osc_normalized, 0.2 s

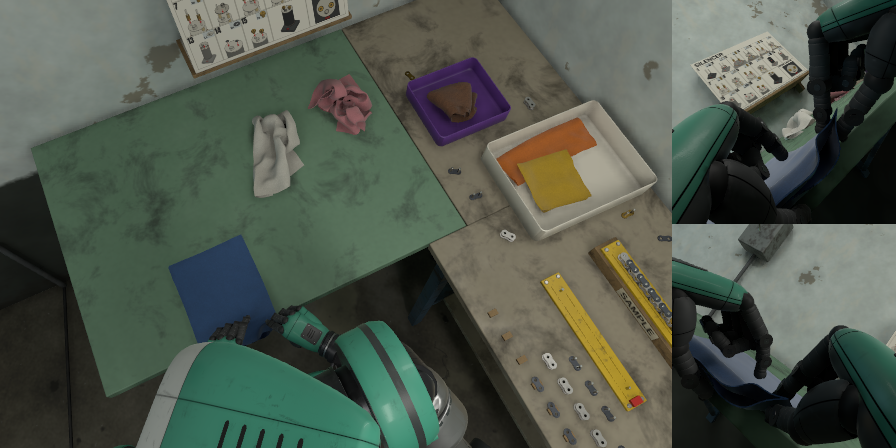R 285 -83 843, 62 44 -64, 53 37 77, 0, tips 15 38 125, 16 54 126, 6 45 63, -10 43 56, -22 42 51. L 304 -21 827, 57 -51 -65, -48 43 -76, 28, tips 15 -17 124, 15 -76 125, 6 -43 74, -10 -40 66, -21 -39 60. Base. Camera -13 -105 2042, 35 -17 -92, -44 -90 0

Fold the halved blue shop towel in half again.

[0.000, 0.000, -0.009, 0.000, 0.000, 0.000, 0.99, 0.000, 0.000, 0.000, 0.000, 0.000, 0.000, 0.000, 0.000, 0.000, 0.000, 0.000, 0.000, 0.000, 0.000, 0.000, 0.001, 0.080, 0.003, 0.000, 0.000, 0.000, 0.42, 0.000, 0.000, 0.000, 0.000, 0.000, 0.000, 0.000, 0.000, 0.000, 0.000, 0.000, 0.000, 0.000, 0.000, 0.000, 0.000, 0.000, 0.000]
